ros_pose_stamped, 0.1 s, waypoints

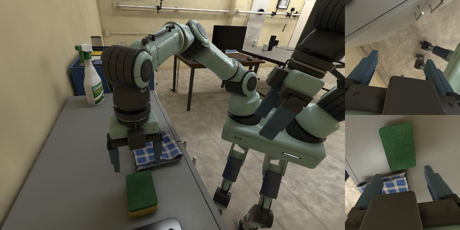R 465 -325 82, 0 0 -100, 71 -71 0, 84. L 293 -81 183, 10 -24 -97, -99 -13 -7, 94. Camera 673 -137 382, -76 -37 -53, -46 89 4
right_pose: {position: {x: 0.4653, y: -0.3250, z: 0.0816}, orientation: {x: 0.924, y: 0.383, z: 0.001, w: 0.002}}
right_gripper: {position: 0.0842}
left_pose: {position: {x: 0.2933, y: -0.0812, z: 0.1826}, orientation: {x: 0.741, y: -0.659, z: 0.118, w: 0.059}}
left_gripper: {position: 0.0938}

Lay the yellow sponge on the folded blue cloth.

right_pose: {position: {x: 0.4852, y: -0.3041, z: 0.0588}, orientation: {x: 0.925, y: 0.380, z: 0.001, w: 0.002}}
left_pose: {position: {x: 0.2938, y: -0.0819, z: 0.1824}, orientation: {x: 0.741, y: -0.659, z: 0.118, w: 0.059}}
